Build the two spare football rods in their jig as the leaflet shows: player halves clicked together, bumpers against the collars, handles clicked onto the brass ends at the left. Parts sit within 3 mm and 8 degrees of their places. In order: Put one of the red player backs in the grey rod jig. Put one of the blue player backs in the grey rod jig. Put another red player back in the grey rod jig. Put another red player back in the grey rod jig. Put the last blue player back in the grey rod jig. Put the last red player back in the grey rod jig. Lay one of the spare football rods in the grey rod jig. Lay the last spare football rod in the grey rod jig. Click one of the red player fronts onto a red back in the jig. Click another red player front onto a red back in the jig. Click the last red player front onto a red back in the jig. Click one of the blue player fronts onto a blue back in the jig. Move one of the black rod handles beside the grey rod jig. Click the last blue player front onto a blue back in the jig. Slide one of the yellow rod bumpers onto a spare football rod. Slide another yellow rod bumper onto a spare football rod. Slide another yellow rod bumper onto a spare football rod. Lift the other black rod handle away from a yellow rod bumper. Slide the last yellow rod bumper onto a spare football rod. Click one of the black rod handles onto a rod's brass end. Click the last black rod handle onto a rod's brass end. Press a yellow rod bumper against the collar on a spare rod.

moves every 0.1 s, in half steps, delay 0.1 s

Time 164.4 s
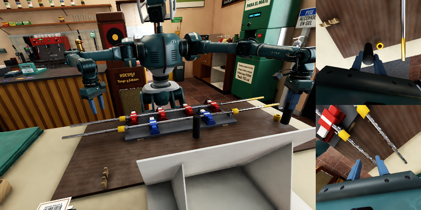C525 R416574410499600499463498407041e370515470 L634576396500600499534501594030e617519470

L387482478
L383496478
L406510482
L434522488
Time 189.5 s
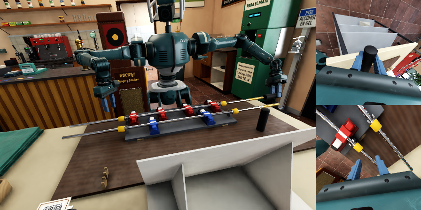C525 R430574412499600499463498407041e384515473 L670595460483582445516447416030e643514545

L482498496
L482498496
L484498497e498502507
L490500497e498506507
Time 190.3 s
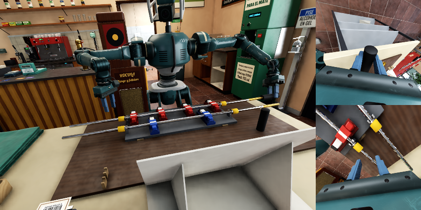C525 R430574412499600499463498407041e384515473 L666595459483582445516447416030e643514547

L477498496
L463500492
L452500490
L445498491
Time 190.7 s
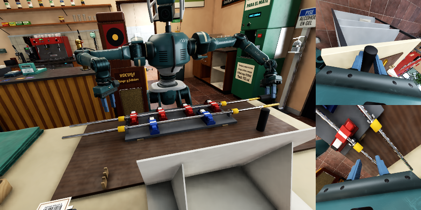C525 R430574412499600499463498407041e384515473 L658595457483582445516447416030e642513548

L445498491
L452500492
L459500492
L470500494
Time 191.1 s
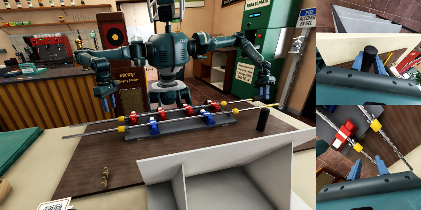C525 R430574412499600499463498407041e384515473 L648595456483582445516447416030e642511549

L480500497
L487500499
L489498498
L487498499
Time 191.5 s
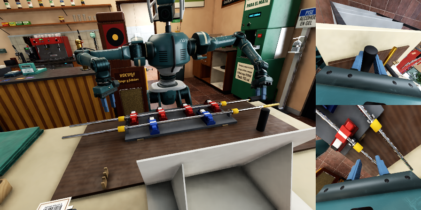C525 R430574412499600499463498407041e384515473 L644595455483582445516448416030e642511548

L487500499
L487500499
L486500497
L486498497
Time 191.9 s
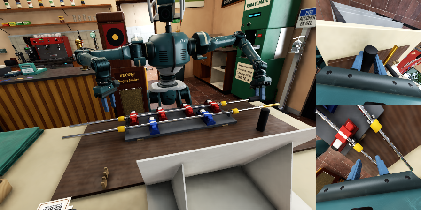C525 R430574412499600499463498407041e384515473 L643595455484582445516448416030e642510548

hold
hold
L492498496
L499498498
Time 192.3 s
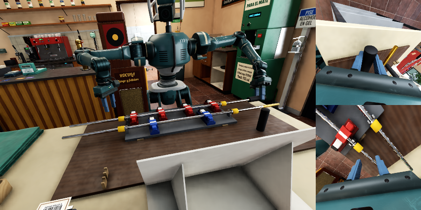C525 R430574412499600499463498407041e384515473 L643595455484582445516448416030e642510548

L504498500
L509498501
L509498501
hold
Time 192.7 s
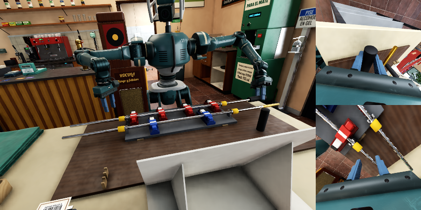C525 R429574412499600499463498407041e384515473 L644595455483582446516448416030e642511548

hold
L500498500
L496498500
L495498498
hold
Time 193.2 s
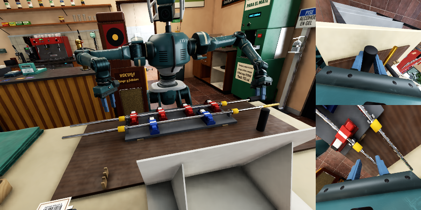C525 R430574412499600499463498407041e384515473 L644595455483582445516448416030e642511548

L497498499
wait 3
L500500500500500500518
hold
hold
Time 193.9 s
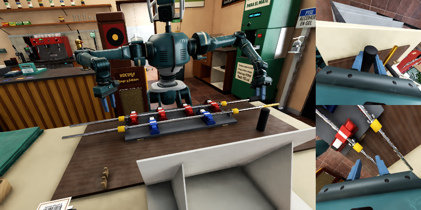C525 R430574412499600499463498407041e384515473 L643595455483582446515448416036e642511548

hold
hold
hold
hold
L504484509
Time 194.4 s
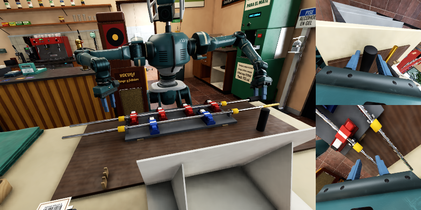C525 R430574412499600499463498407041e384515473 L643595455483582446516448416048e642511548

L507466519e487492533
L510432526502498493500e477484547
L507408523505498485500
L489404493509496473500
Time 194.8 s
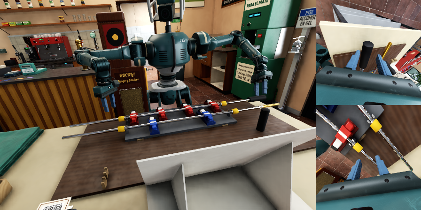C525 R430574412499600499463498407041e384515473 L645582460488584447514448416048e638507557

L469418456512496463500
L453452426516494458500
L446482411515492454500
L442496407513492450500
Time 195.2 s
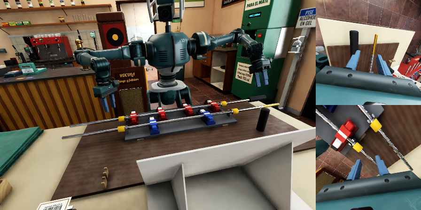C525 R430574412499600499463498407041e384515473 L636571447516589457502456410048e644509543

L442496408513492450500
L444496412515490449500e497588303
L442496413517490449500e471548297
L439494410518492446500e443508297
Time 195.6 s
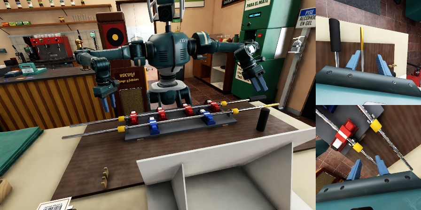C525 R430574412499600499463498407041e384515473 L624570427551580468493467406048e645526502

L435492407519492444500e412478300
L429492403521492443500e385460312
L429490403519492444500e359454335
L428496405517492449500e344460364
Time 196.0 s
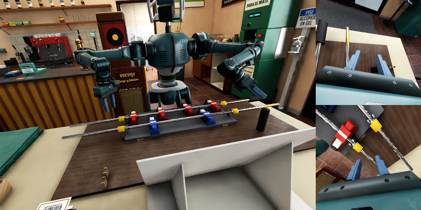C525 R430574412499600499463498407041e384515473 L610568407582555483489486402048e621520463

L434514414515494456500e343484399
L447534432514496463500e352510429
L473556461511496472500e386534457
L497568486508498482500e437548485
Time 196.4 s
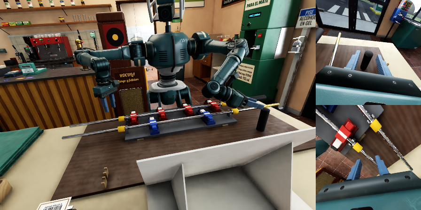C525 R429574412499600499463498407041e384515473 L599573392595530492492498400048e590520446

L513554500505500492500
L515530501
hold
L503506501
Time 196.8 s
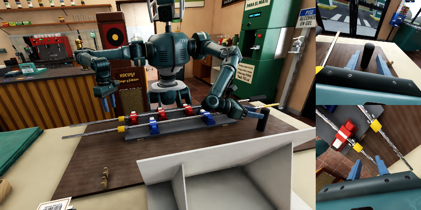C525 R430574412499600499463498407041e384515473 L601581392596526492492500400048e587526446

hold
hold
L510504498
L523508498
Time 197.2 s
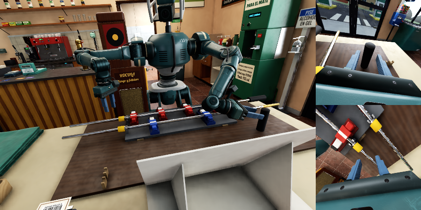C525 R430574412499600499463498407041e384515473 L602581392596526492492500400048e588526446

L535512497
L537514497
L529512498
L518506497
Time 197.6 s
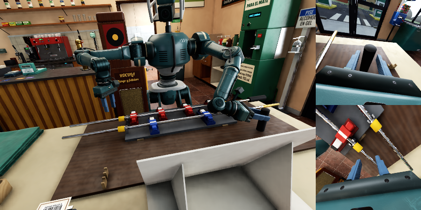C525 R430574412499600499463498407041e384515473 L609584391596526492492500400048e591527447

L508502499
hold
hold
L500500500498500501460
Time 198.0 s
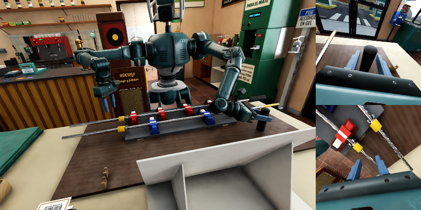C525 R430574412499600499463498407041e384515473 L610584391596526492492500400048e592527447

L500500500498500501460
L500498500500500500460
L500498500500500500467
hold
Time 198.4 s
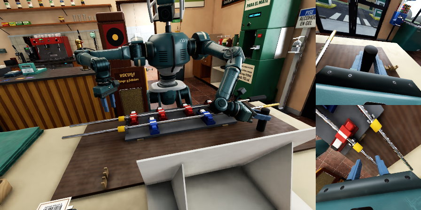C525 R430574412499600499463498407041e384515473 L610584391596527492492499400030e592527447

hold
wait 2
L500484500
L506466504501500502500
L533456520498502511500
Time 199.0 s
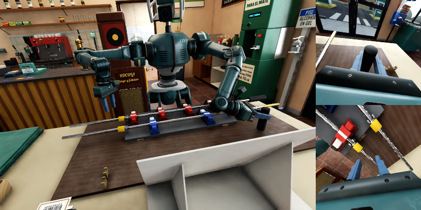C525 R430574412499600499463498407041e384515473 L611580391596527492492499400030e594524447

L565456538493504522500
L588476553488506537500
L598498562483506547500
L601508565482508554500
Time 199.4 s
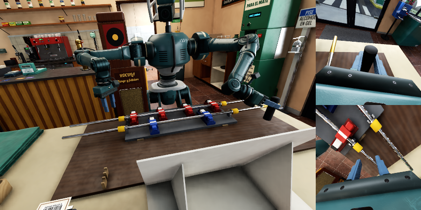C525 R430574412499600499463498407041e384515473 L628575402586549485489489401030e621512462

L598510564479510559500e628474659
L597510564479510563500
L595510565480510565500
L595508565478510566500
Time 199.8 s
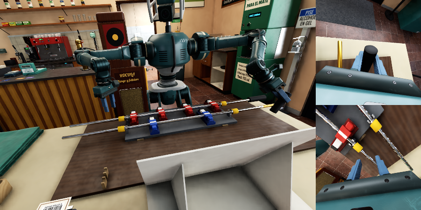C525 R430574412499600499463498407041e384515473 L648578415553579469492469405030e644510499

L592506564478510566500
L589502561480508561500
L584502558482508554500
L575516551484508549500
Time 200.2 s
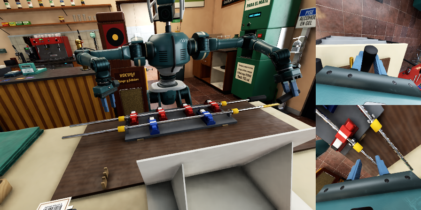C525 R430574412499600499463498407041e384515473 L667578428511588454504454412030e647516526

L567536548486506544500
L552552536488506537500
L521564516491504527500
L499562503494502517500
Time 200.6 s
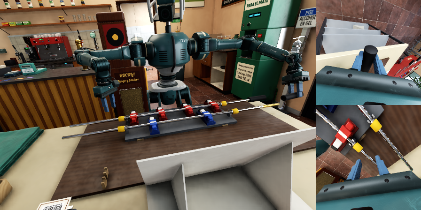C525 R430574412499600499463498407041e384515473 L678589436485583447515448416030e647518525

L490544497
L490522497
hold
hold
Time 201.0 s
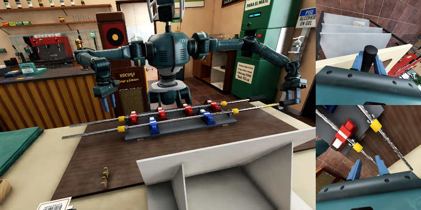C525 R430574412499600499463498407041e384515473 L677595435483582446516448416030e647519522

hold
L491500499
L484500497
L482498496
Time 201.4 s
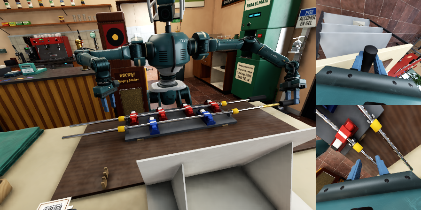C525 R430574412499600499463498407041e384515473 L675595435483582446516448416030e647519523

L482498496
L482498496498502501500
L483498496
L490500497
